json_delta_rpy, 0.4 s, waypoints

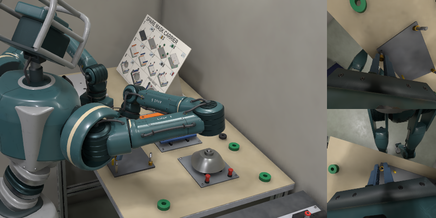R 227 -124 80, -42 -4 -91, -11 99 0, 13. L 309 61 71, 0 0 -100, 29 -96 0, 13. Base. Camera -671 -1014 1002, 68 54 -50, 65 -76 6

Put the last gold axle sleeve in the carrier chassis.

{"right": {"position": {"x": -0.1, "y": 0.5, "z": -13.2}, "grip": 0.00}, "left": {"position": {"x": -0.2, "y": -0.1, "z": -20.2}, "grip": 0.00}, "base": {"forward": -0.1, "left": 0.2, "turn_left": 0.0}}
